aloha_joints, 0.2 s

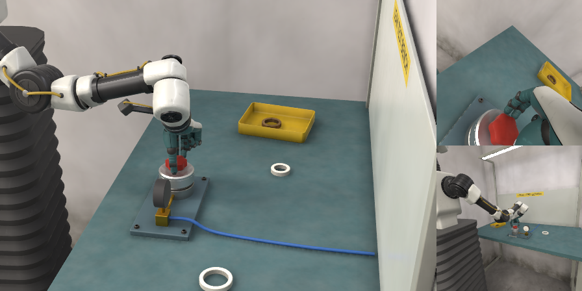R joints 41 16 64 51 -104 -83, 537 -268 948, 0 0 -100, 8 100 0, 56, tips 15 11 125, 24 82 126, 6 82 126, -10 40 66, -21 39 60. Torso joints 452. Base. Camera 698 -1535 1679, -5 88 -48, 100 5 0
[0.722, 0.287, 1.117, 0.887, -1.823, -1.441, 0.58, 0.015, 0.011, 0.125, 0.024, 0.082, 0.126, 0.006, 0.082, 0.126, -0.010, 0.040, 0.066, -0.021, 0.039, 0.060, 0.452, 0.000, 0.000, 0.000]

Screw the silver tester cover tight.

[0.866, 0.242, 0.869, 0.797, -1.934, -1.771, 0.58, 0.015, 0.011, 0.125, 0.024, 0.082, 0.126, 0.006, 0.082, 0.126, -0.010, 0.040, 0.066, -0.022, 0.039, 0.059, 0.452, 0.000, 0.000, 0.000]
